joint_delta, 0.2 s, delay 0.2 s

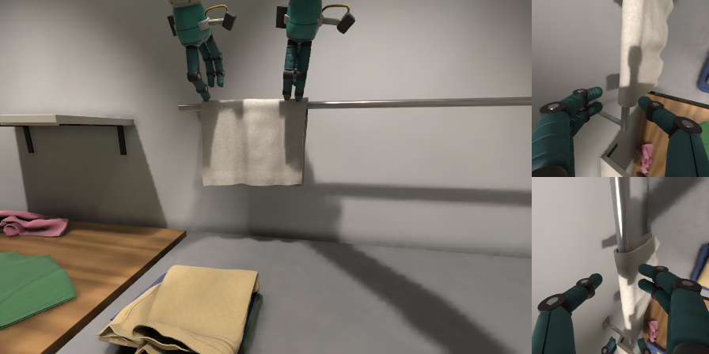R joints 116 16 -70 31 80 -74 -138, 695 43 1177, 55 13 -82, -83 5 -55, 49, tips 0 -34 145, 12 33 147, -12 33 146. L joints 107 53 -70 62 -99 77 -147, 695 230 1183, 56 -1 -83, -83 1 -56, 49, tips 0 34 146, 12 -32 147, -12 -33 147. Torso joints 480. Base. Head 10 12. Camera 200 16 1088, 96 17 -21, 18 -98 0

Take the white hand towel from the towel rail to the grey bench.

R482478499466489529485501t500501500i500500500m500500500 L486485495480493480493501t500499500i500500500m500500500 B500500500
